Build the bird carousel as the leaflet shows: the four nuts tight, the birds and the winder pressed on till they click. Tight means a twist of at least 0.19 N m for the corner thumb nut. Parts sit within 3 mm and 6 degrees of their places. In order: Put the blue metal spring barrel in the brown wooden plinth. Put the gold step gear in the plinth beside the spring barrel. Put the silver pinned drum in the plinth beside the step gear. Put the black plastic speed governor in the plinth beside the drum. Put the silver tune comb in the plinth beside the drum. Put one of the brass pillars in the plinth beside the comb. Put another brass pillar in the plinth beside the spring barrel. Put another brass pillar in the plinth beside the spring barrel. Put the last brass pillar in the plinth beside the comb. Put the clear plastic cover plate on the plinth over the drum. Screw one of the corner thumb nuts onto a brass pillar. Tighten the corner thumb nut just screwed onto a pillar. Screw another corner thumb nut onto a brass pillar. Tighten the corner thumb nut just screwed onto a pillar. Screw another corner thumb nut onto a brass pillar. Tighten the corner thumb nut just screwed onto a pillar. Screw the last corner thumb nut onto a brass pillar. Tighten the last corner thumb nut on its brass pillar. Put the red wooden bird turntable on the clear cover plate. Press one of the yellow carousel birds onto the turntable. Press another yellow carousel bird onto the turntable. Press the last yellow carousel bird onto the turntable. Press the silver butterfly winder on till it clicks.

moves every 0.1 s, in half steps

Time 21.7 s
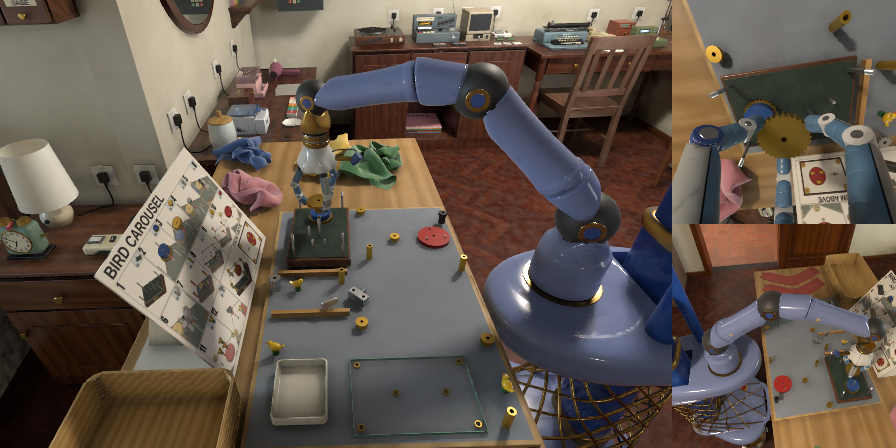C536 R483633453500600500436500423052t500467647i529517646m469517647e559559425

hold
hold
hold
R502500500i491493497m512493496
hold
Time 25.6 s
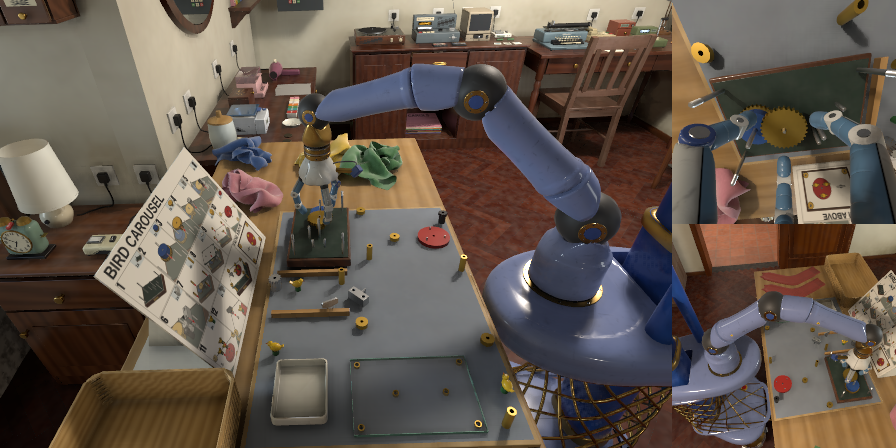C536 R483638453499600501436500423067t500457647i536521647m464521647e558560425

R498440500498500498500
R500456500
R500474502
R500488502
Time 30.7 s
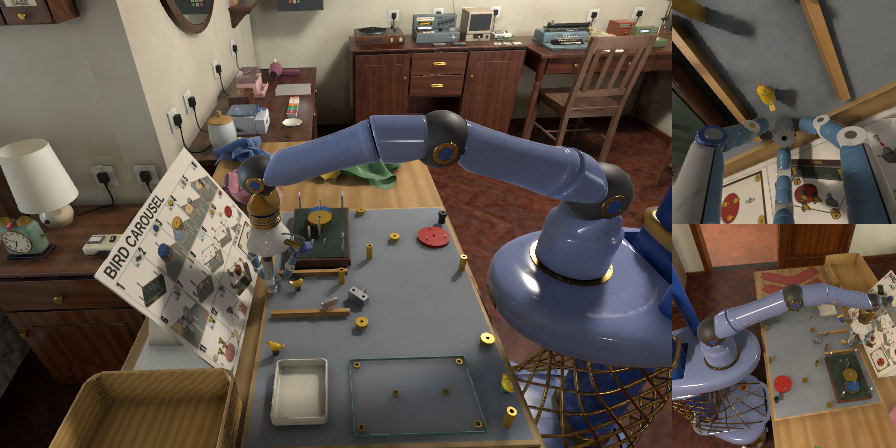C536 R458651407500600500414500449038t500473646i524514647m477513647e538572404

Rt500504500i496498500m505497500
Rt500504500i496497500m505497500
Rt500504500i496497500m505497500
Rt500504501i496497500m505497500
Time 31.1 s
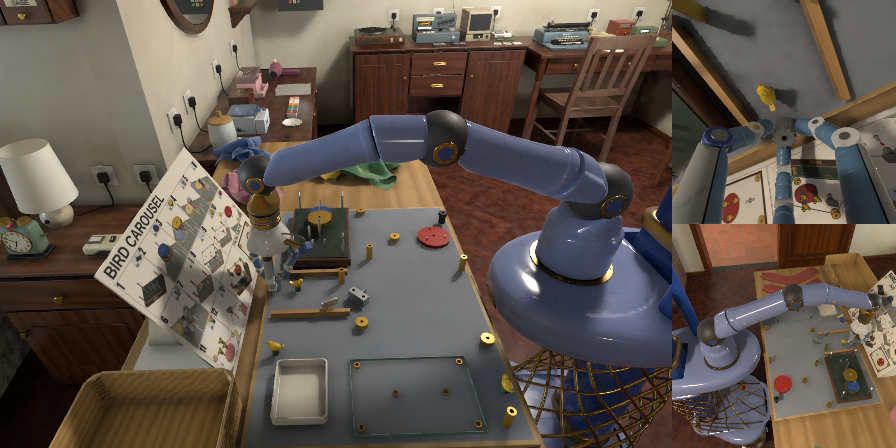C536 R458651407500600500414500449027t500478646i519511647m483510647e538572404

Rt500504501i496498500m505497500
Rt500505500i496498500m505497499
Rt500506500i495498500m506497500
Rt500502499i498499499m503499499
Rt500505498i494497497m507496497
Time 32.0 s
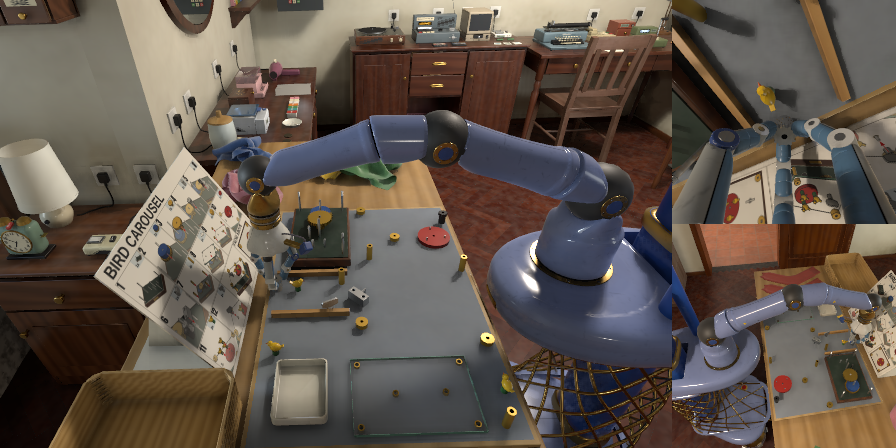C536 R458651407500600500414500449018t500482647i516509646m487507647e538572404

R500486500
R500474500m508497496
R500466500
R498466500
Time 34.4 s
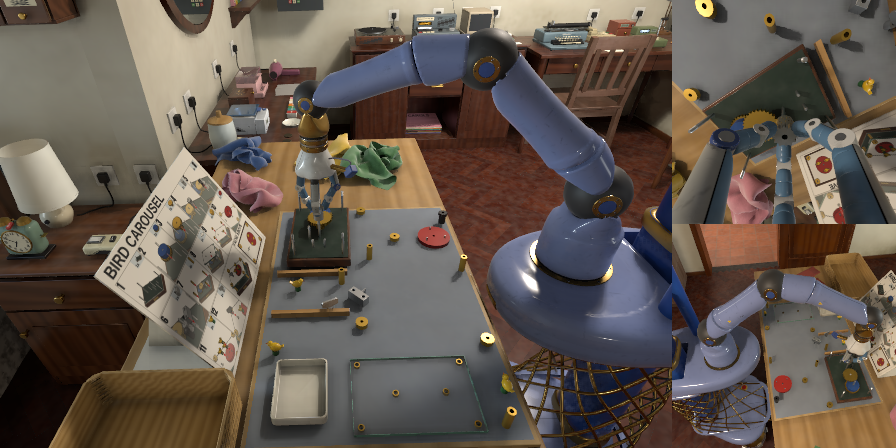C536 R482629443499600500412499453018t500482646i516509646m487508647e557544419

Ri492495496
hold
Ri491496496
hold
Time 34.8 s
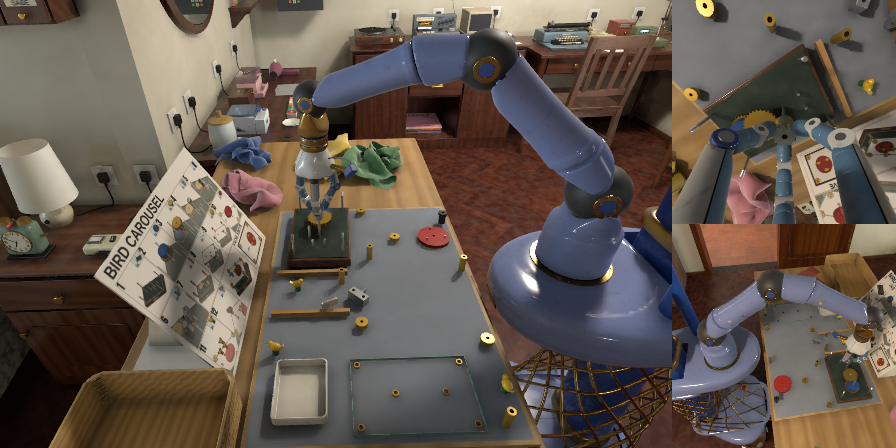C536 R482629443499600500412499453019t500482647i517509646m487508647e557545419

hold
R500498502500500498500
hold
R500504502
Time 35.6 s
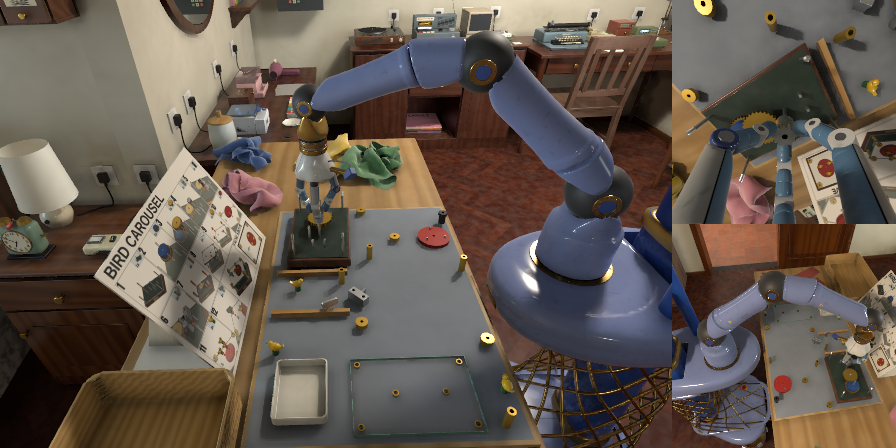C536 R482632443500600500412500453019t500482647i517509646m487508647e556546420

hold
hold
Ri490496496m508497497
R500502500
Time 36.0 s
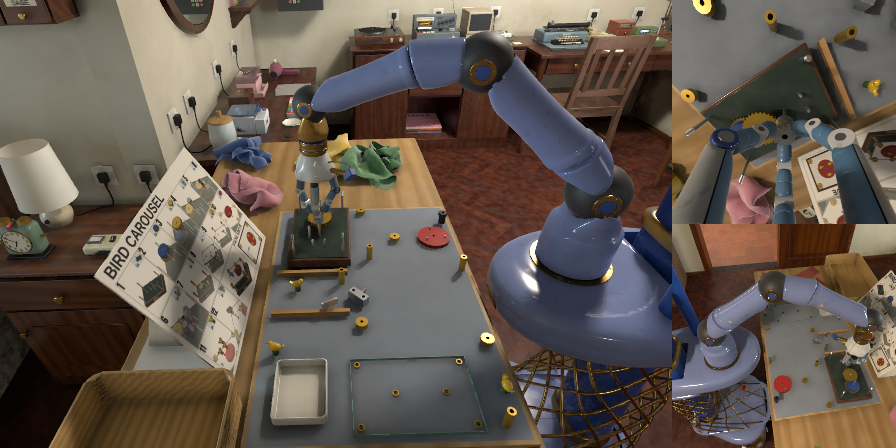C536 R482632443500600500412500453019t500482647i517510646m487508647e556546420

R500512500
R500522500
R500530500e489510496
R500534502e487512496
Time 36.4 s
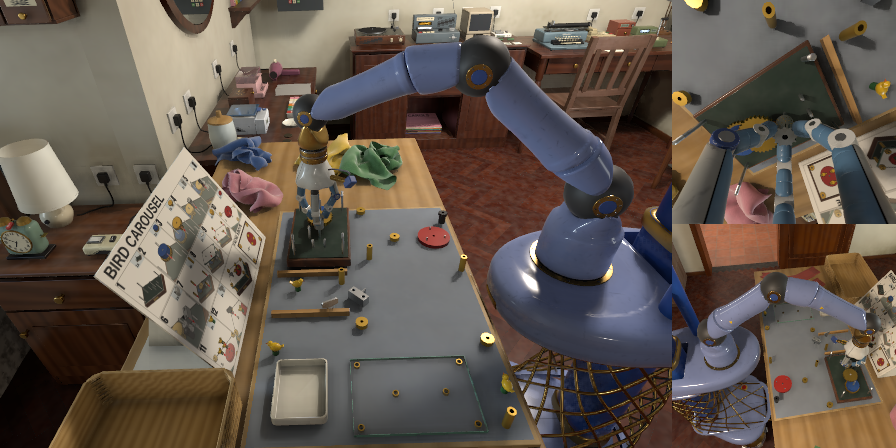C536 R482637443500600500412500453019t500482647i516510647m486508647e555547419

R500534500
R502530500
R502524500
R500516500
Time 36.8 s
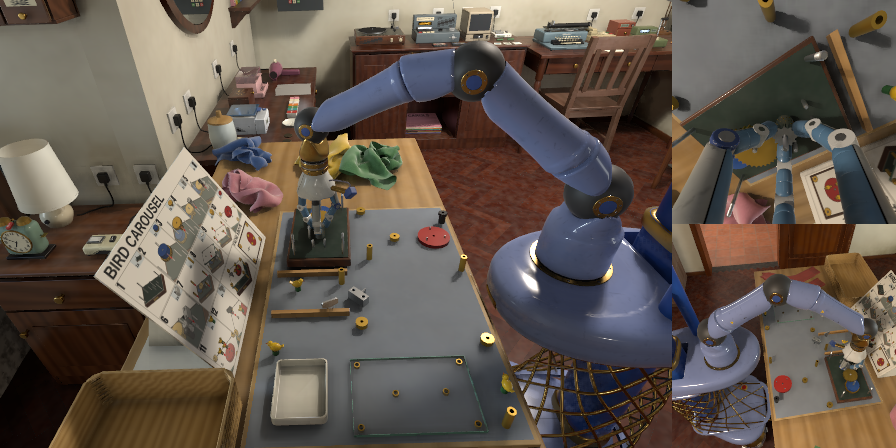C536 R482644443500600500412500453019t500482646i516510647m486508647e553549419

hold
R502502500
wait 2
Rt500503499i492496497m507497497
Rt500501500i497499499m502499499
Rt500499500i501500500m499500500
Rt500499500i501501500m499501500
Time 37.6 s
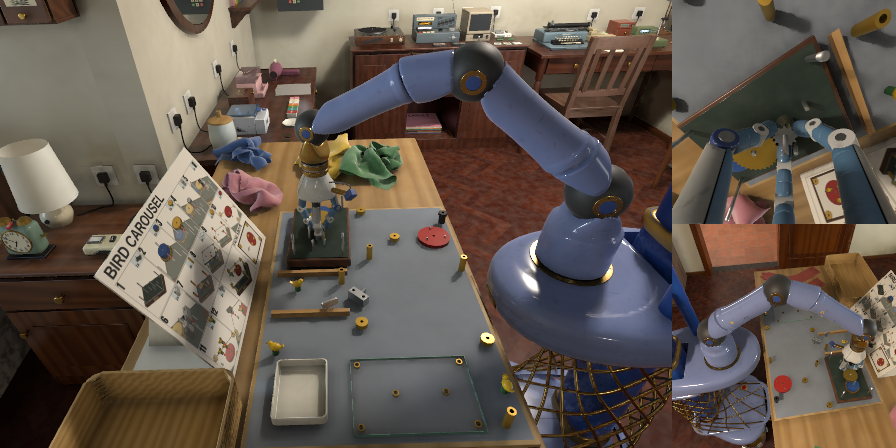C536 R482644443500600500412500453021t500482647i517510647m486509647e553549419

Rt500498500i502501500m498501500
Rt500497500m498501500
Rt500495500i504502500m494503500
hold
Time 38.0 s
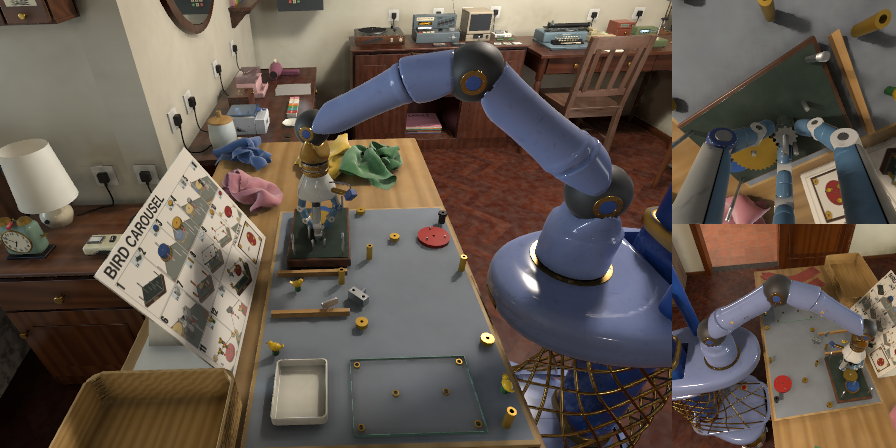C536 R482644443500600500412500453026t500479647i519512647m483510647e553549419

Rt500496500i501500500m496502500
Rm498501499
R500496500
R500480500
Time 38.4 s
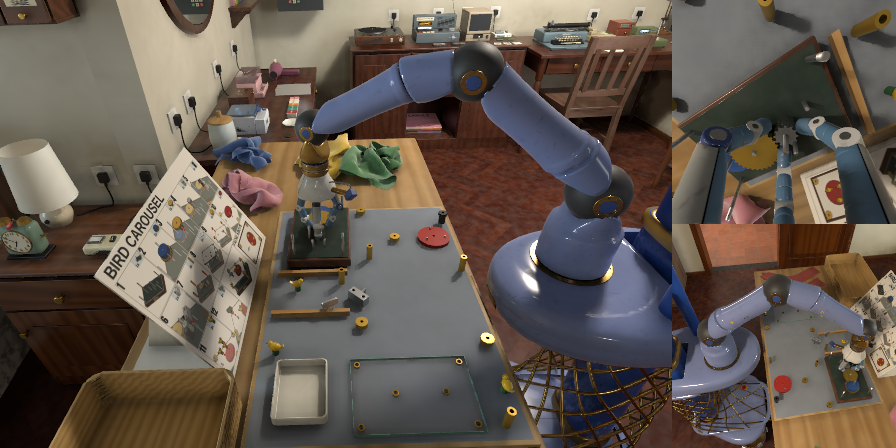C536 R482644443500600500412500453033t500475647i521512647m479512647e553549419

R502464500500504500500i501500500
R519454505500522500500t500501500
R542450511500544500500t500500499i501501500m499500500
R576460520500556498500t500500499
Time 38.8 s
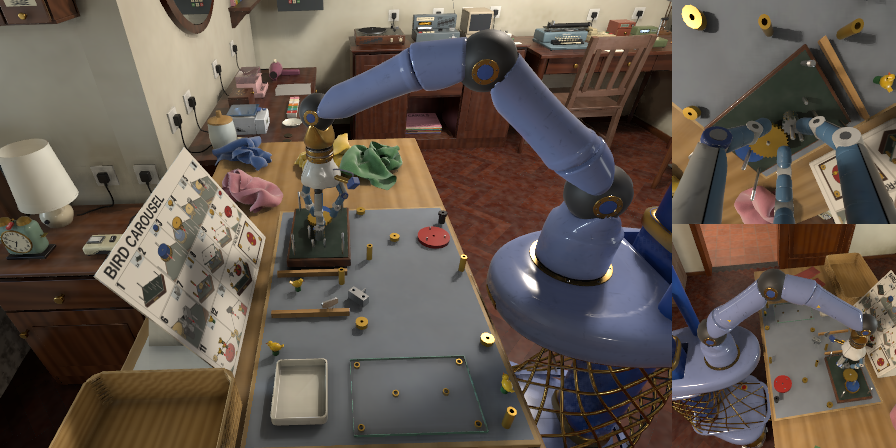C536 R486635444500600500405500468033t500475647i521512647m479512646e558543418

R602470528500562498500t500499500i501501500
R614482530500560500500
R622492529500556498500m499501500
R624498531500552498500
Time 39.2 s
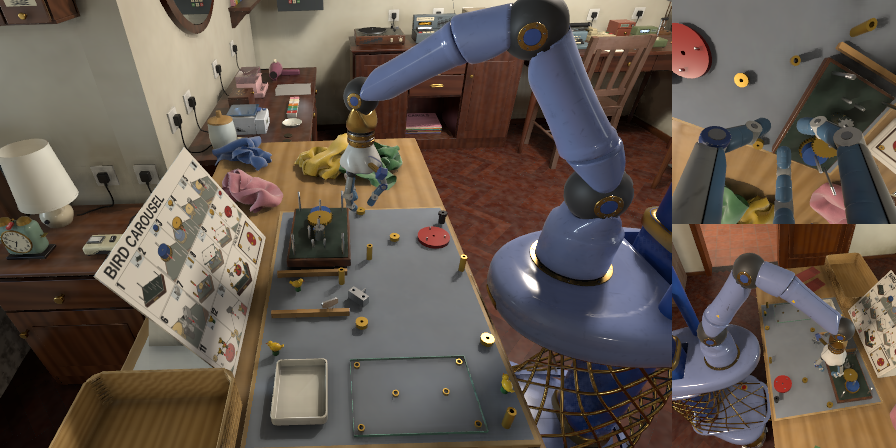C536 R510631451499600500401499512035t500474647i522513647m478513647e574531416

R622502531500550498500t500499500i501500499m499501500
R620504531500550498500
R619508534501552496500i501501500m499500500
R617514534501552496500t500499500
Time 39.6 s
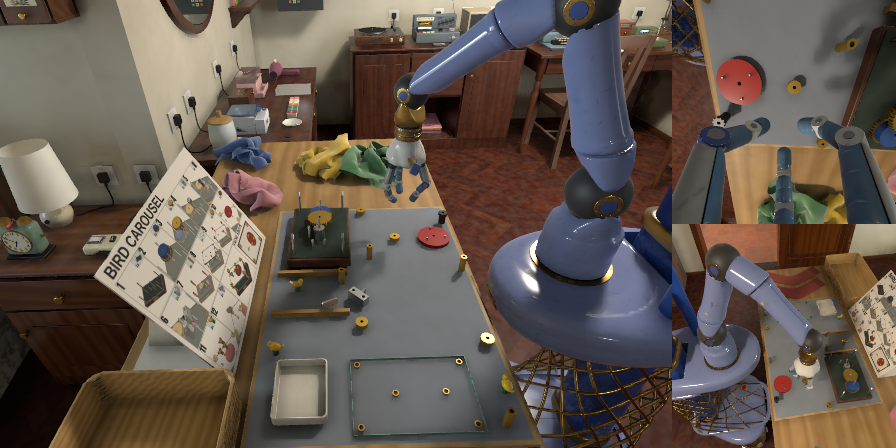C536 R537632457499600500413499549037t500473647i523513646m477513647e590523415

R617524532500556498500t500499500i501501500m499501500
R608536529500560498500t500499500
R589542524500560498500
R557542515502540498500i501500500
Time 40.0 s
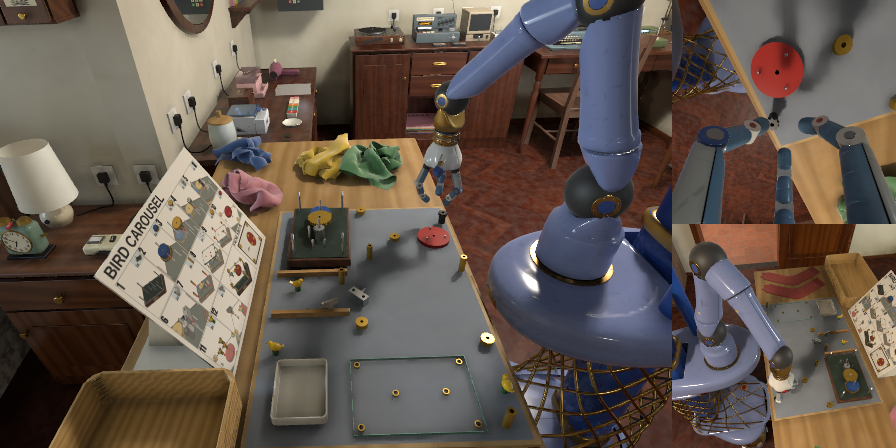C536 R559639464499600499442500581039t500472647i524514646m476514647e598521417

R530536507502516498500
R511520502500504498500
hold
R500500500
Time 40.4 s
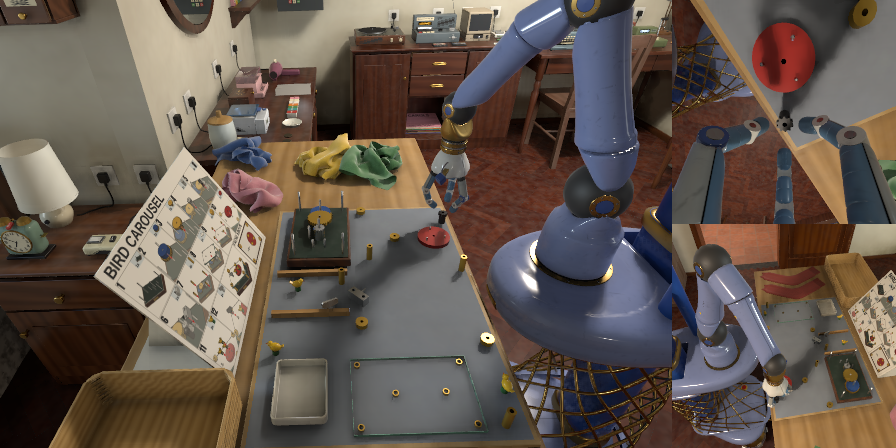C536 R563644465500600500448500585039t500472647i524514646m476514647e595522418

hold
hold
hold
R500518500
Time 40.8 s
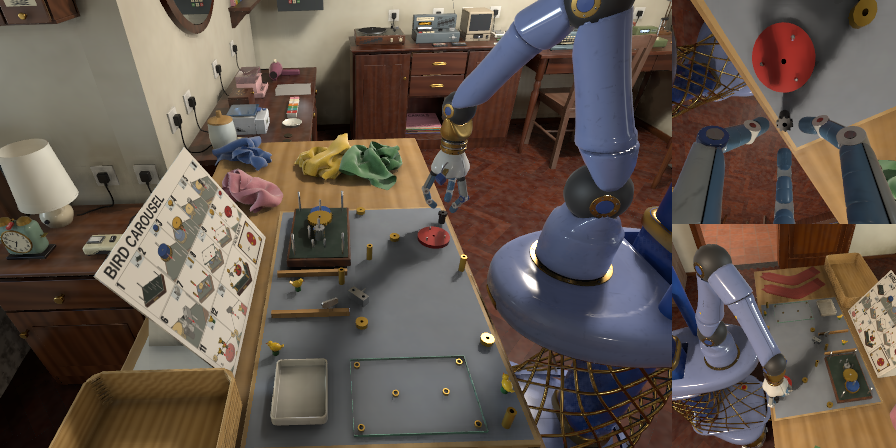C536 R563644465500600500448500585039t500472647i524514646m476514647e595522418

R498534500
R498534500
R498526500
R500514500
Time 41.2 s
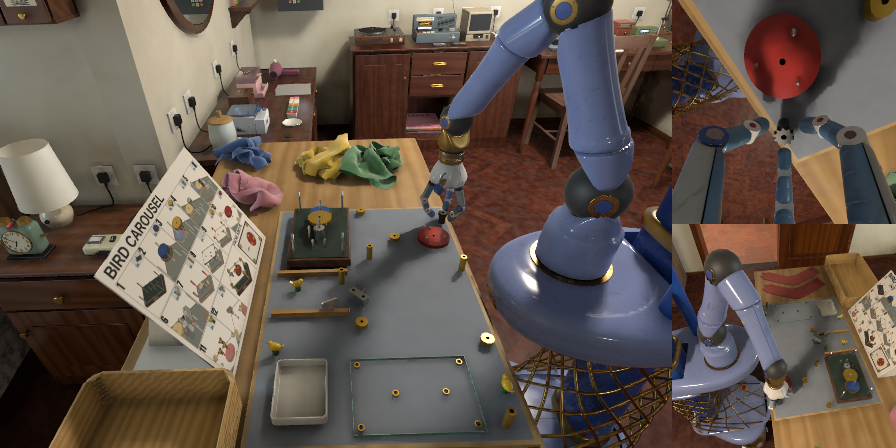C536 R563651465501600500448501585039t500472647i524514646m476514647e589524421

hold
hold
Rt500503500i498499500m502498500
Rt500505500i496498500m504497500
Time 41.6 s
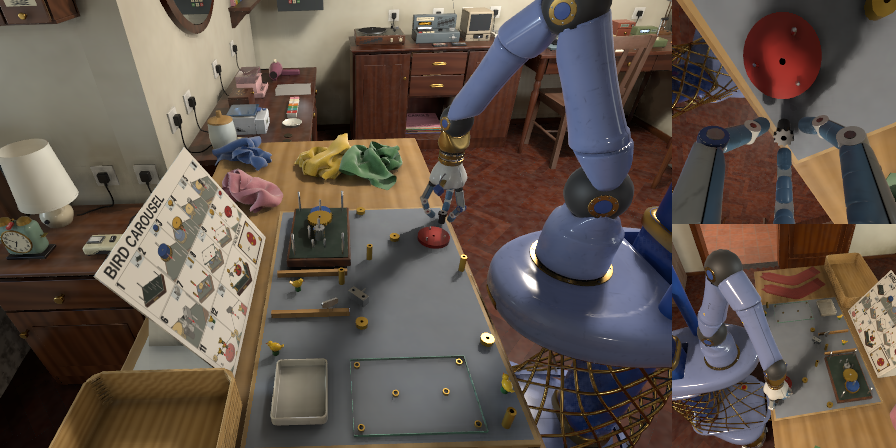C536 R563651465500600500448500585037t500474647i523513646m477514647e589525421

R500500500t500505500m504497500
Rt500505500i496498500m504497500
Rt500505500i496498500m504497500
Rt500505500i496498500m504498500
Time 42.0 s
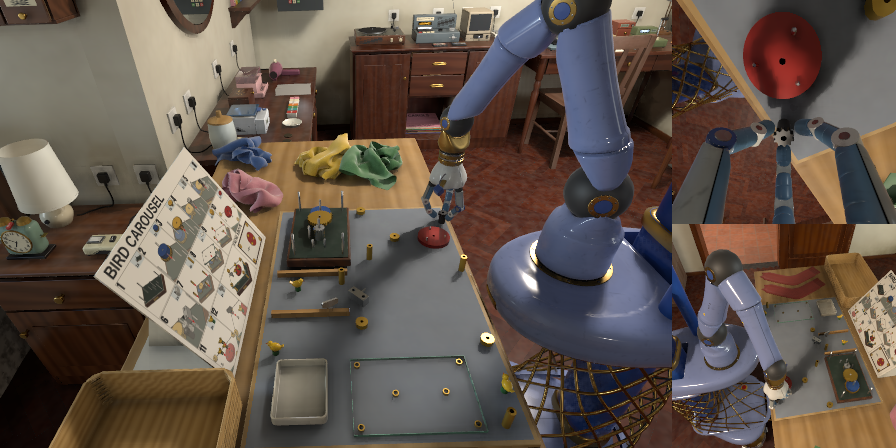C536 R563651465500600500448500585025t500480647i519511646m482510647e589525421

Rt500505500i496498500m505498500
Rt500505500i496498500m505498500
Rt500505500i496498500m505497500
Rt500503500i496497500m502498500
Rt500503499i497498499m504497498
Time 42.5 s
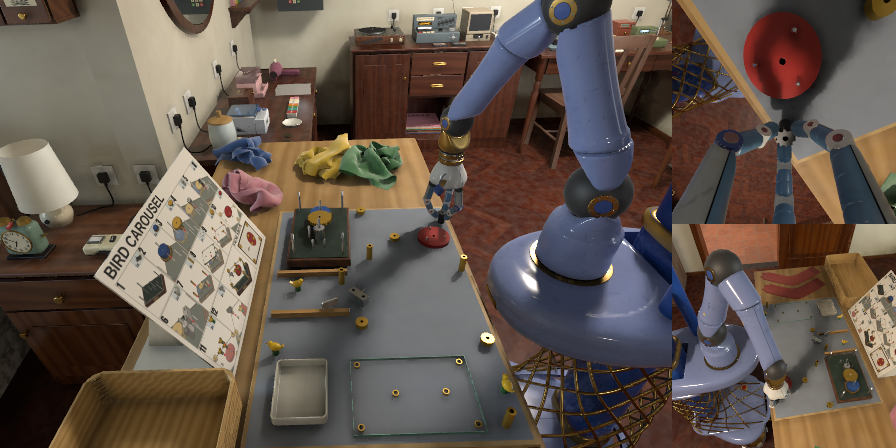C536 R563651465500600500448500585017t500485647i515509647m485509648e589525421

Rt500506497i492495496m509495495
Rt500510495i488493493m513492492
Rt500508496i491495495m510494494
hold
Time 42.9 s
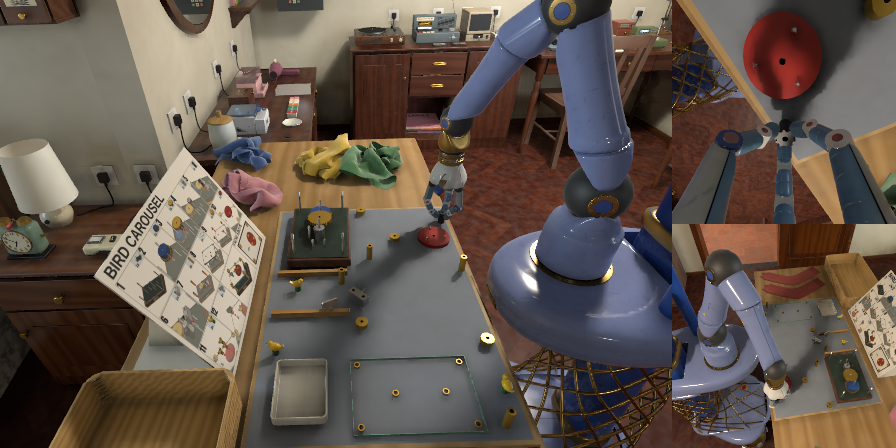C536 R563651465500600500448500585015t500486647i514508646m486508647e589525421

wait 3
R498498500
hold
R498500500
hold
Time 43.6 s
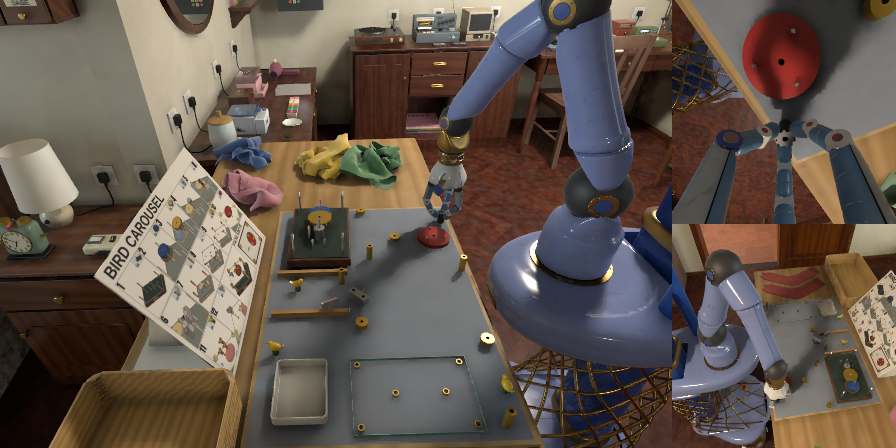C536 R563651465500600500448500585015t500486647i514508646m486508646e589525421

Ri491497495
R500498500
R500486500
R500474500
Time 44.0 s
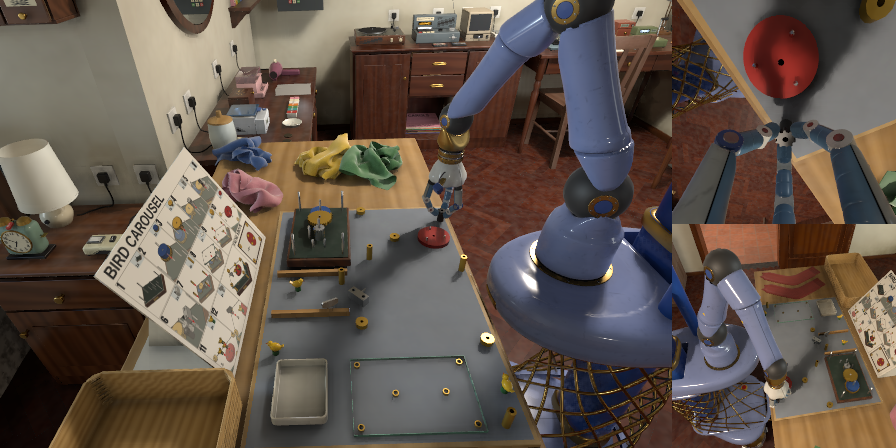C536 R562649465500600500448500585015t500486646i514509646m486508647e590524421

R500466500
R500466500
R500478500
R500492500
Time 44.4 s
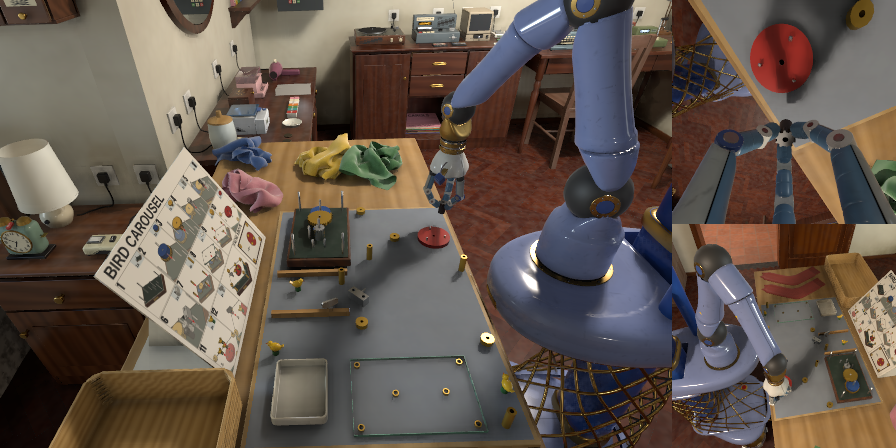C536 R563644465500600500448500585015t500486646i514509646m486508647e595522418

hold
hold
R496484501
R490464500
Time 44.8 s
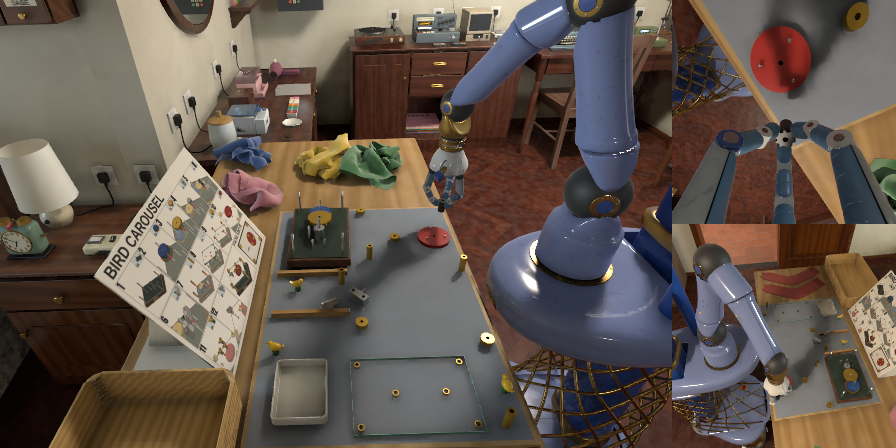C536 R562641465500600500448500585015t500486646i514509646m486508647e596522418

R473444494
R451434488500502498500
R428436481t500509495i490495495m512492493
R411444478500502498500t500510495i488494495m514492493
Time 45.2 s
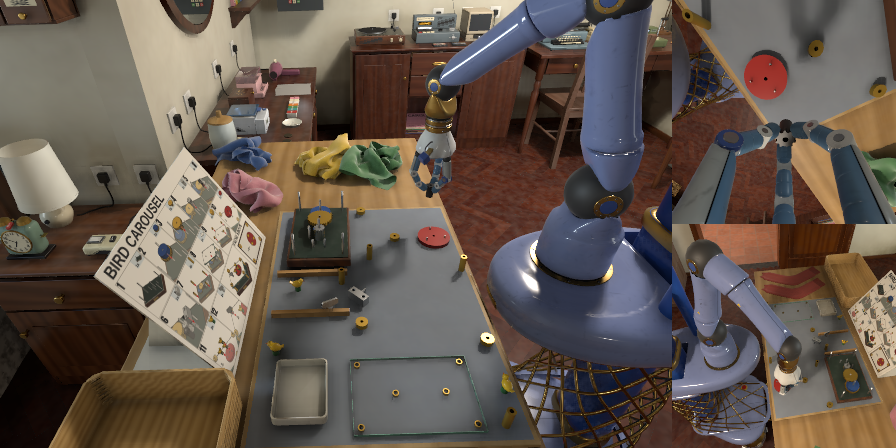C536 R550628462501600500449501586015t500486646i514509646m486508646e600521415

R399456474i488493494m514491492
R392468471500502500500
R388478471500502500500
R388484471498502500500i488494494e423526488
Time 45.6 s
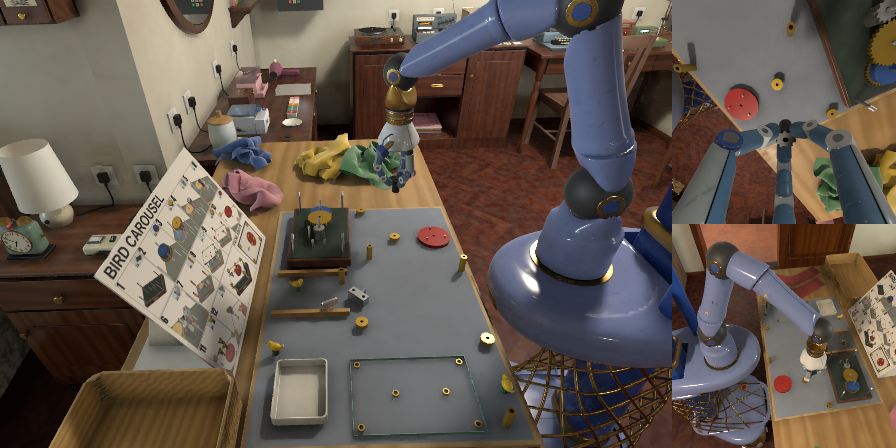C536 R526621456503600500450501587015t500487646i514508646m486508647e588524413

R386490470498502500500
R384496470
R382504470500502500500
R382510472
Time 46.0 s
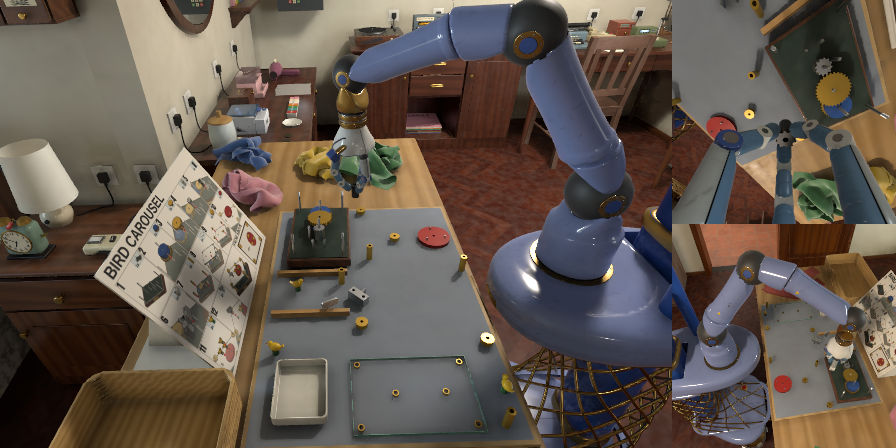C536 R501620449504600499452502587014t500487646i514508646m486508647e570533412

R388518473
R395528474498502502500
R405544477
R424554484500502500500
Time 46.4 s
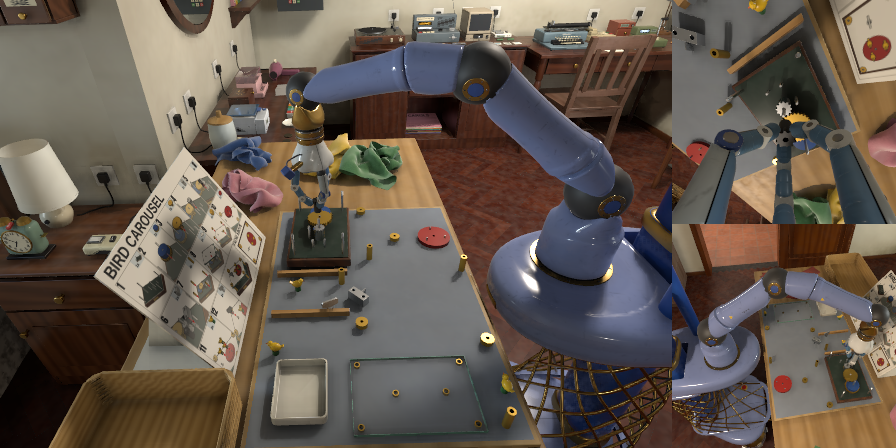C536 R480627444505600499452503588014t500487646i514508646m486508647e553548413

R458550491
R483540495i487495494m515492492
R498520498
Rt500506497i492497496m511495495
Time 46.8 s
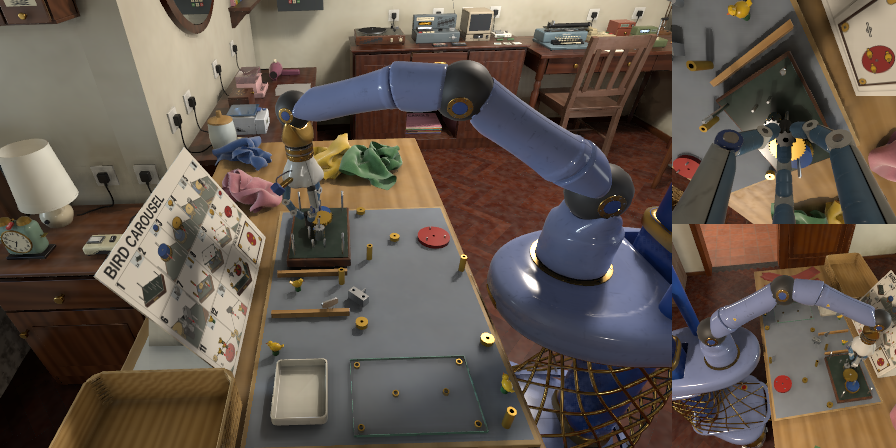C536 R476634443505600499453503588015t500487646i514509646m486508647e547555413

R500500500500500502500
Rm511494494
Ri491497496
hold
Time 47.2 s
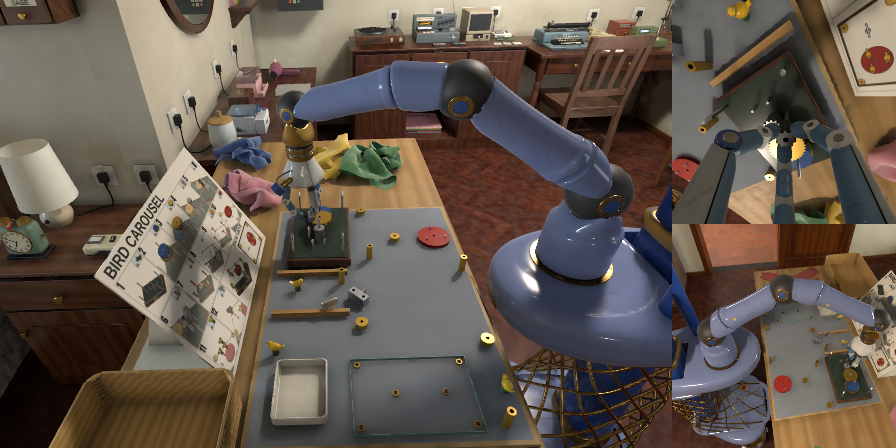C536 R476634443504600499453503588015t500486646i514509646m486509647e548555413

hold
R500502500502500502500
R500504500503500504500
R500506498503500504500
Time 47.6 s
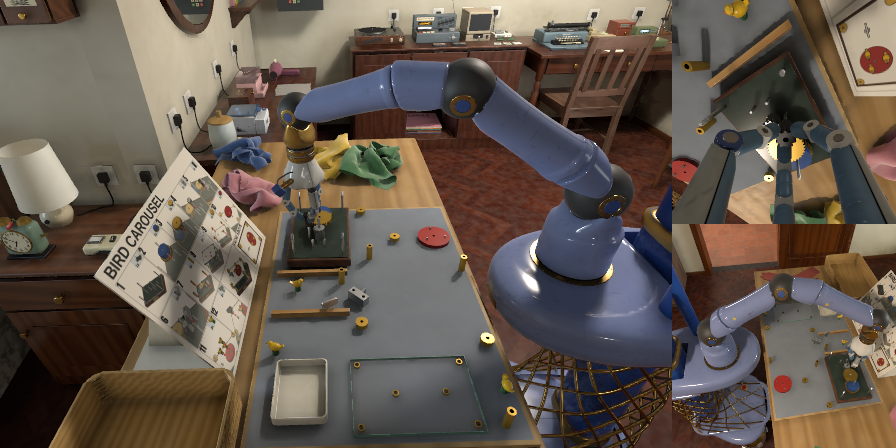C536 R476635443502600500453501588015t500486646i514509646m486508647e548554412

R500510500
R498510500
R498510500
R500506498i490496496m512494494
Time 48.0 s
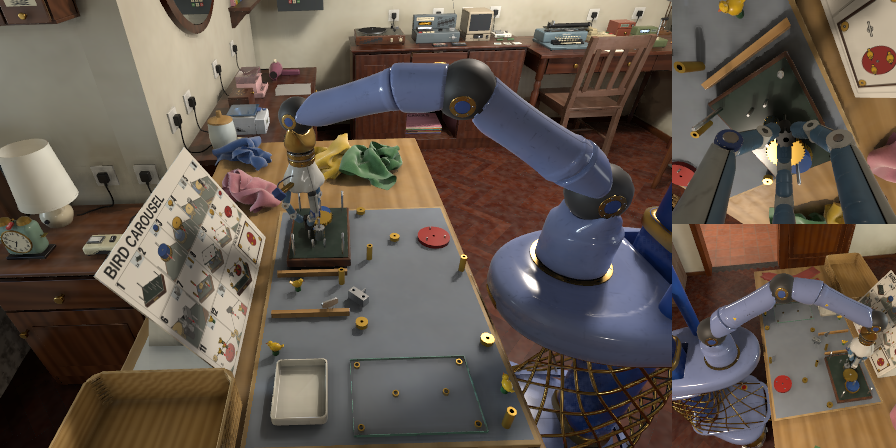C536 R476637443502600501453500588015t500486646i514509646m486508646e548554412

Rt499507497m513494494
R500500500i490496495m513493493
hold
R500502500t499507496i489495494
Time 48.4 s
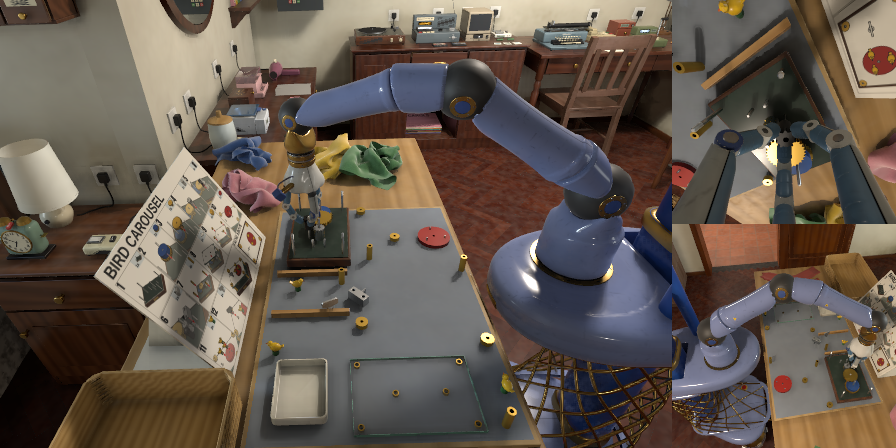C536 R476637442502600501453500588015t500486646i514509646m486508646e548554412

R500512500t499508496m514493492
R500524498t499508496
R500524498t499508496i489495494
R500516500
